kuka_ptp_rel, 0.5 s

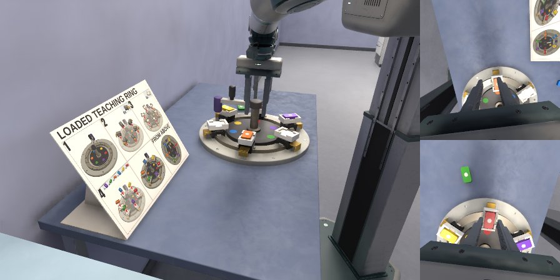R joints 24 66 -69 139 -137 82 8, 295 -315 117, 0 0 -100, -89 45 0, 41. L joints 83 16 -112 118 -108 73 -10, 432 15 194, 0 1 -100, 90 -44 0, 41. Torso joints 932. Base. Camera 725 854 546, -16 -87 -46, -99 17 1

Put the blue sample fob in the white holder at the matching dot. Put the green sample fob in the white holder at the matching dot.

L: PTP_REL {A1 0.01, A2 0.01, A3 0.00, A4 0.05, A5 -0.03, A6 0.01, A7 0.05}
SET_base({forward 1.9, left 15.8, turn_left -8.94})
